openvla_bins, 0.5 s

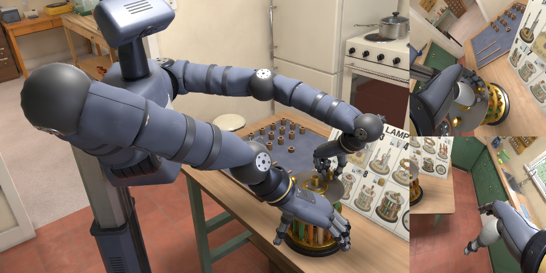R 201 196 734, 11 86 49, 99 -8 -8, 96, tips 15 -12 123, 21 106 124, 4 106 125, -13 107 122, -28 104 102. L 371 108 1127, 11 86 49, 65 31 -69, 14, tips 15 -30 124, 24 -59 125, 7 -60 125, -10 -40 62, -21 -40 56. Base. Camera 892, -11 -86 -49

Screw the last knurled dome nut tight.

128 128 128 128 128 128 255 128 128 128 128 128 128 128 128 128 128 128 128 128 128 128 128 128 129 134 179 158 0 128 128 128 128 128 128 128 128 128 128 127 125 127 127 126 128 128 128
